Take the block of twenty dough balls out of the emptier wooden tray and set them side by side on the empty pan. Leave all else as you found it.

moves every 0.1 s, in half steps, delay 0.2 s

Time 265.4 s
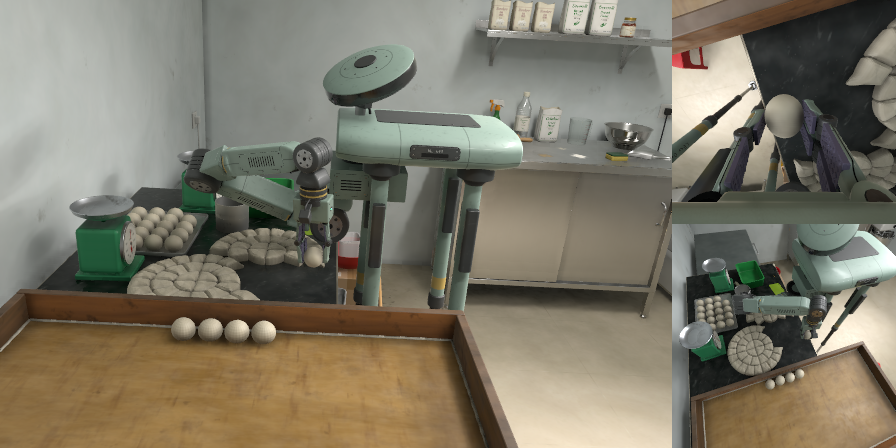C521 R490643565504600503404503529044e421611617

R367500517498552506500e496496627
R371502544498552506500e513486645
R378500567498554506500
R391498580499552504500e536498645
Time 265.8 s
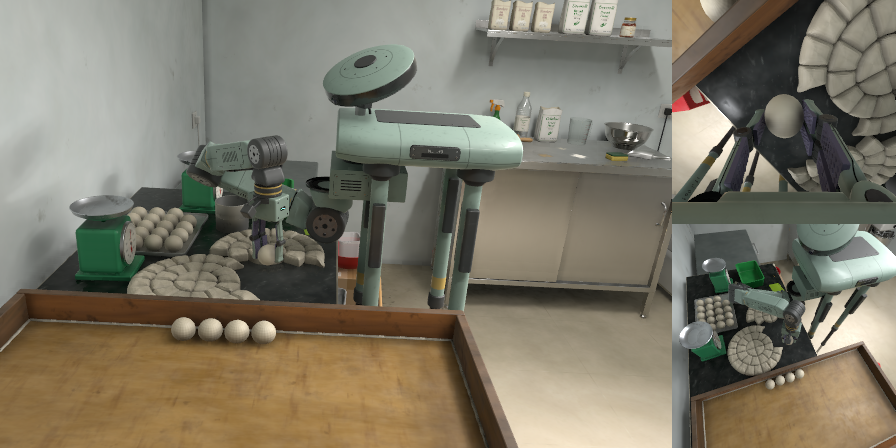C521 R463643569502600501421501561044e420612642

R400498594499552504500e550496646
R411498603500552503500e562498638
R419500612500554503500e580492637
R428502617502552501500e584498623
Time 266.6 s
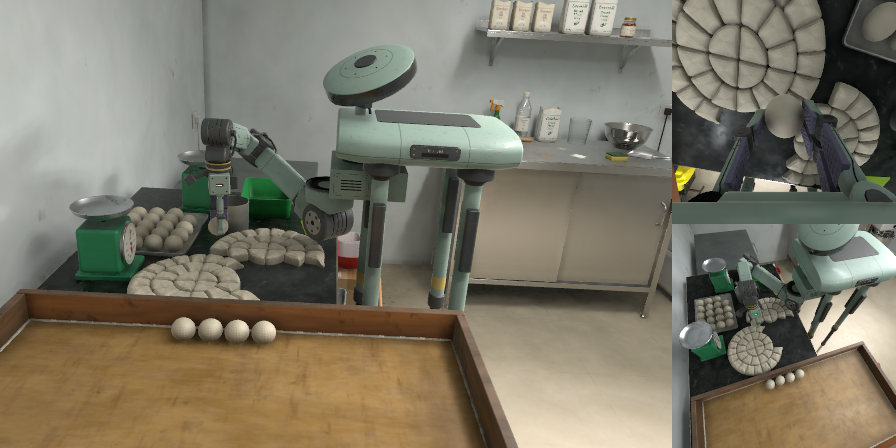C521 R429643612501600500483500599044e449612695

R441502619504554498500e588482547
R443500618506552499500e580478535
R443498618506550502500
R441500624504552501500
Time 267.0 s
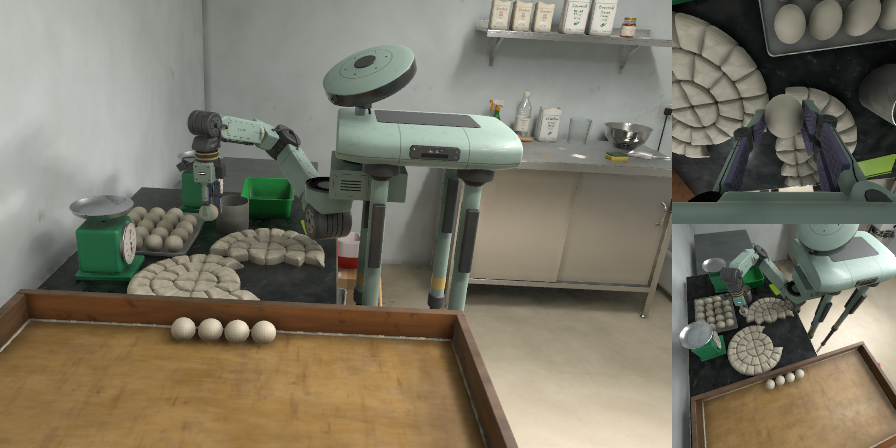C521 R418643637503600501520498598044e466609705

R439500625504552501500
R438498624504550501500
R439502620504544501500
R444510613503534502500
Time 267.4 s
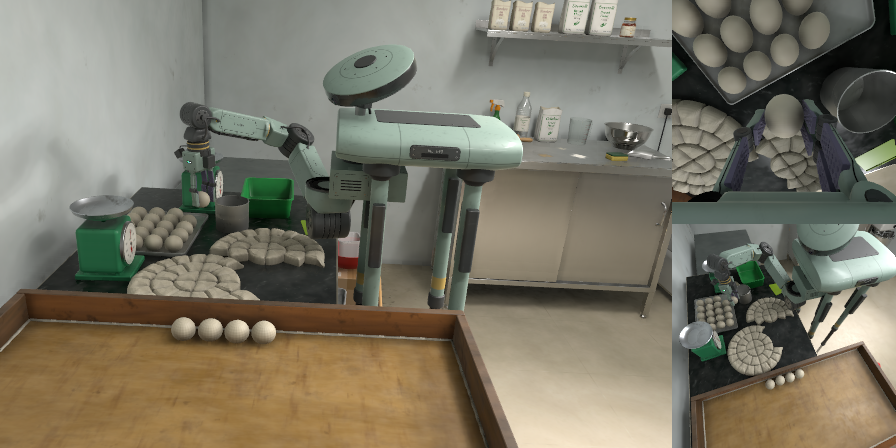C521 R406643662504600502554496584044e474610709

R448522604503524502500
R455530592503514502500
R461542581503508502500
R469554565
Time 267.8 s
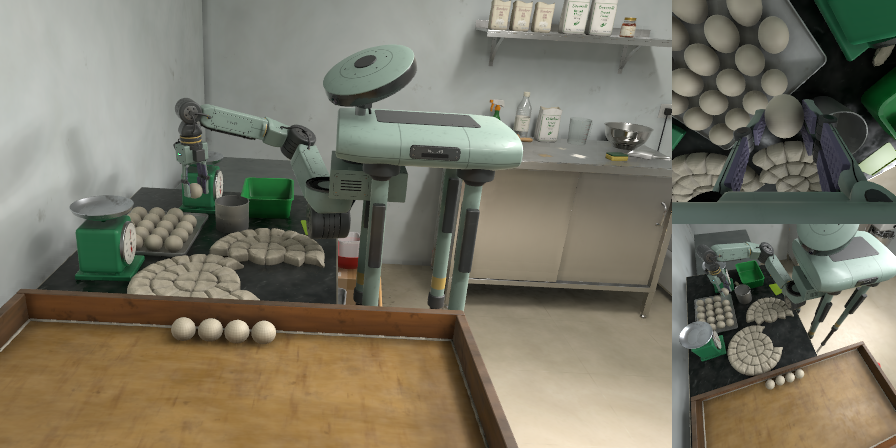C521 R396647685504600503569495572044e475612710

R479564542
R490568520e507514508
R496562505e509504505
R497554500
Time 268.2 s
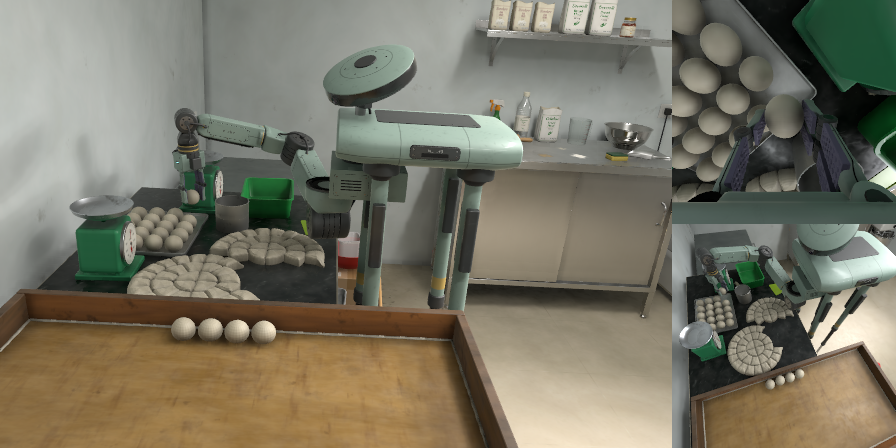C521 R392659694504600503570495571044e475617712

R497546498
R497538498
R498528499
R498520499500500500516
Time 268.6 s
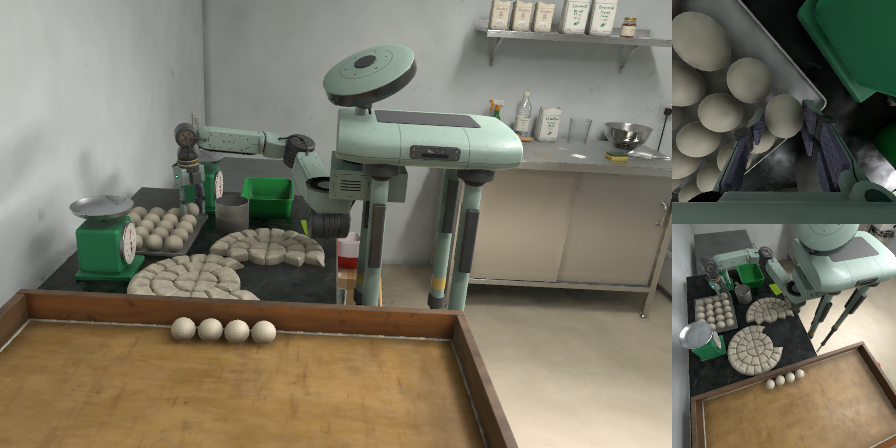C521 R391669694504600504570495571044e476620713

hold
R498504499
hold
hold
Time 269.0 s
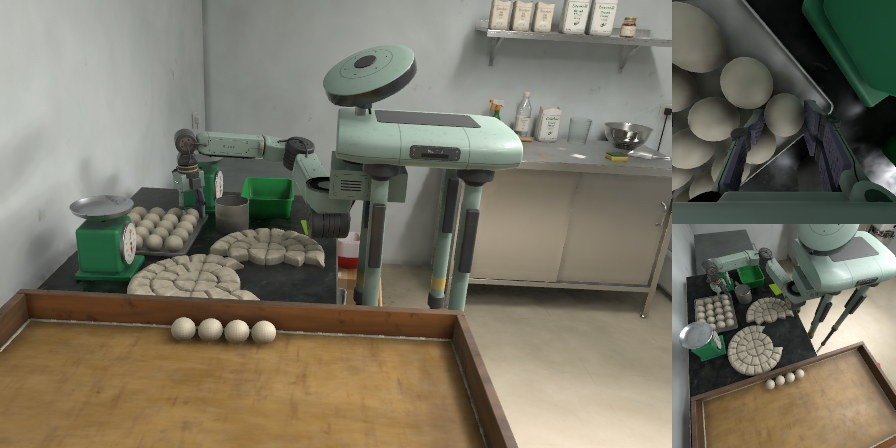C521 R391671694504600504570495571056e476621714

hold
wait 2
R500468500500500500540
R498432499500500500530
R498406496502500501500
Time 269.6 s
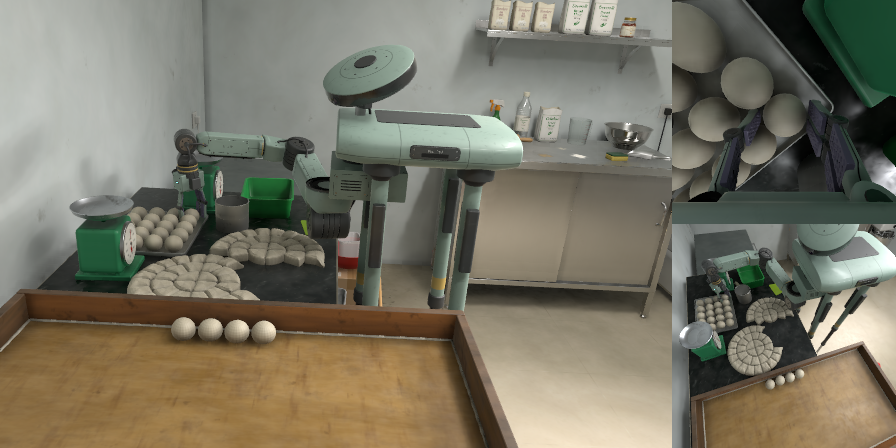C521 R391671694504600504570495571060e475620713

R495400491505500507500
R485406473512500514500
R478416454518498522537
R470432438520498526500
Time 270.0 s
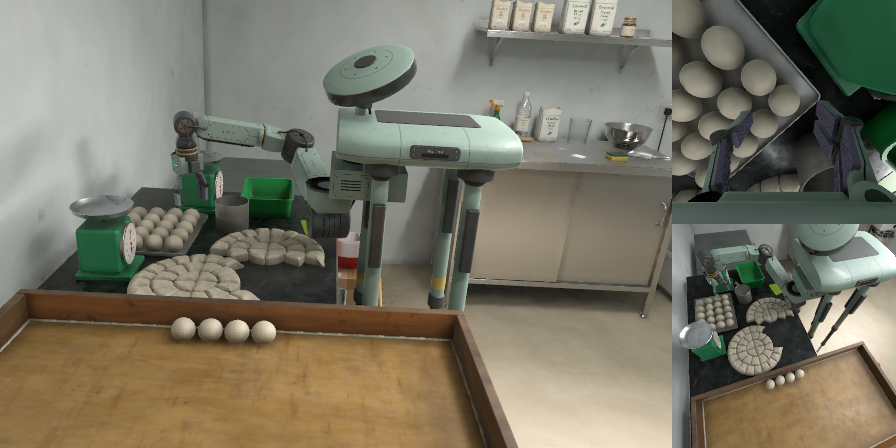C521 R390652693500600506570496571087e475610709

R466438430522498530500e483472479
R464442426522500530500e471486479
R465448429522500527500e469482475
R466450433517498524500e460488473
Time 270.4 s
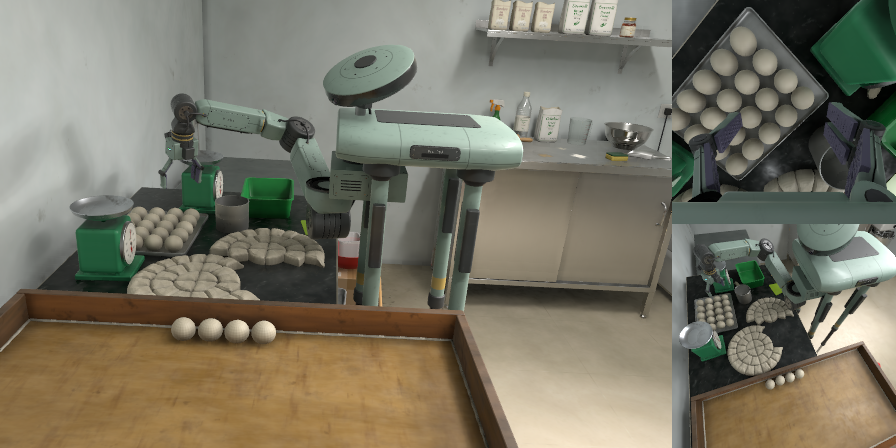C521 R383638680481596521570498571110e472603705

R470456441514498518500e459492475
R478468457507500511500e467492477
R485474468
R494486482
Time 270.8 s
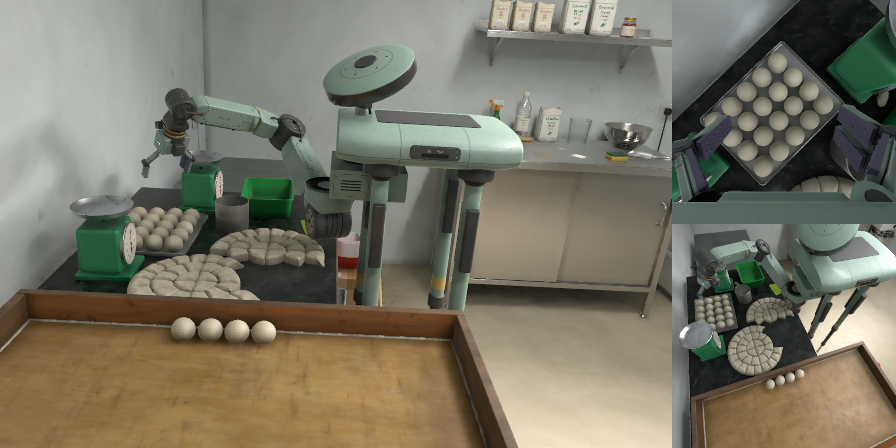C521 R377628667467589532570500572120e464601699

hold
hold
hold
R500500500
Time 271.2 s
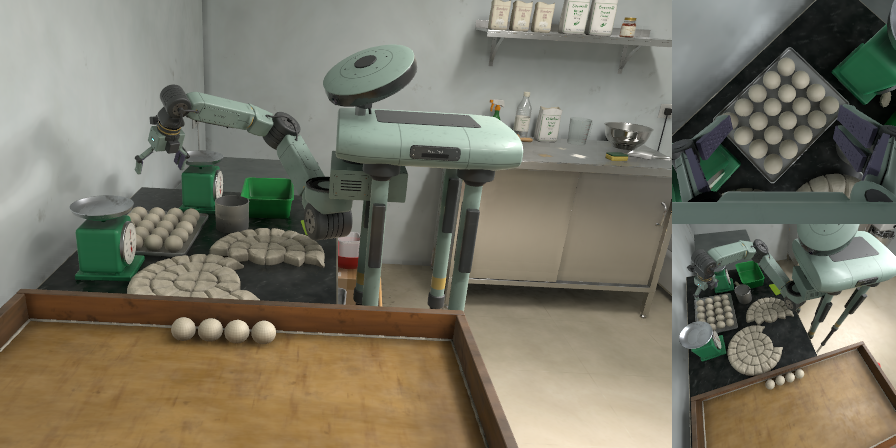C521 R375625664467588533570500571120e463599698

hold
hold
hold
hold
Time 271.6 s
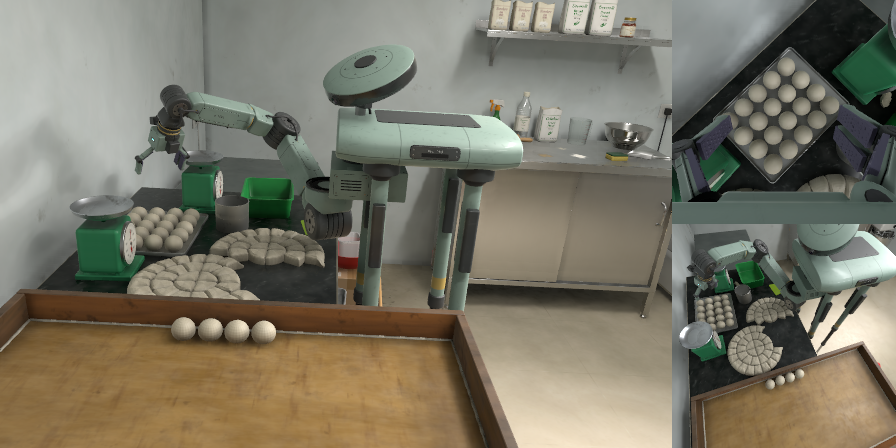C521 R375625664466588532570500571120e463600698

hold
hold
hold
hold
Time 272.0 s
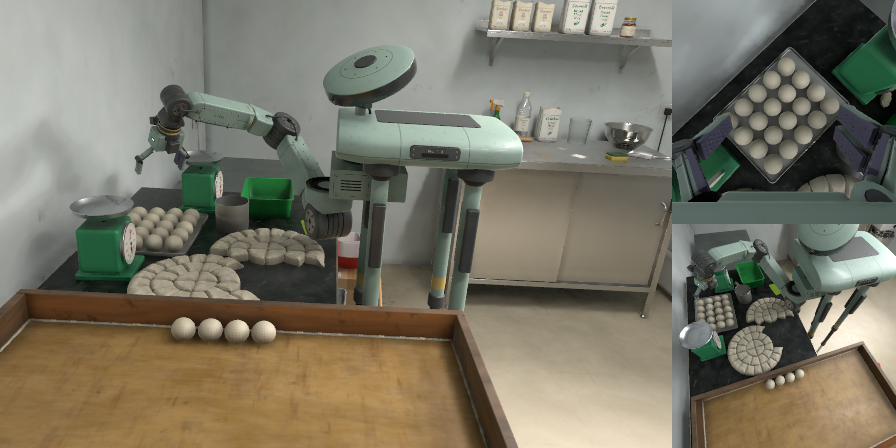C521 R375625664466588532570500572120e463600698

done
